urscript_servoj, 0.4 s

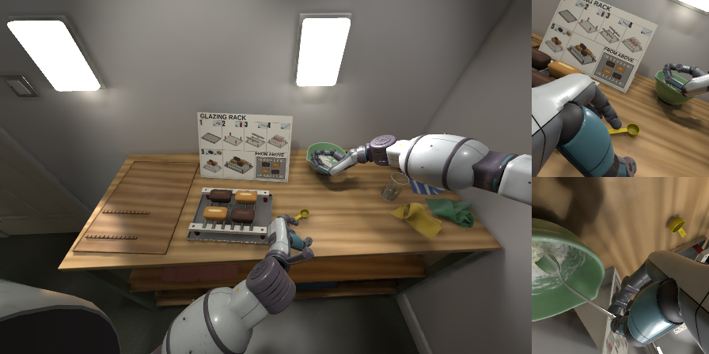R joints 86 42 -107 76 -20 40 -45, 793 -89 159, 59 80 -7, -57 35 -74, 0, tips 22 49 152, 34 66 154, 7 65 154. L joints -1 19 -44 134 -31 -69 105, 445 -43 123, 49 -59 -64, -77 -63 0, 30, tips 21 -23 153, 22 -93 154, 9 -54 93. Torso joints 566. Base. Camera 109 14 726, 67 12 -73, 17 -99 0
servoj([1.4960, 0.7245, -1.8687, 1.3213, -0.3419, 0.6999, -0.7813]) # right
rq_move(255) # right
set_thumb([0.022, 0.049, 0.152]) # right
set_index([0.034, 0.066, 0.154]) # right
set_middle([0.007, 0.065, 0.154]) # right
servoj([-0.0106, 0.3242, -0.7671, 2.3317, -0.5424, -1.2125, 1.8410]) # left
rq_move(191) # left
set_thumb([0.021, -0.023, 0.153]) # left
set_index([0.022, -0.093, 0.154]) # left
set_middle([0.009, -0.054, 0.093]) # left
set_torso([0.566])
set_base([0.000, 0.000, 0.0000])

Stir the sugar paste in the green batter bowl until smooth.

servoj([1.4607, 0.7237, -1.7940, 1.2720, -0.1942, 0.7134, -0.6508]) # right
set_thumb([0.026, 0.081, 0.137]) # right
set_index([0.030, 0.051, 0.147]) # right
set_middle([0.007, 0.049, 0.145]) # right
set_index([0.022, -0.092, 0.154]) # left
set_middle([0.009, -0.054, 0.092]) # left
set_base([0.000, 0.000, -0.0001])
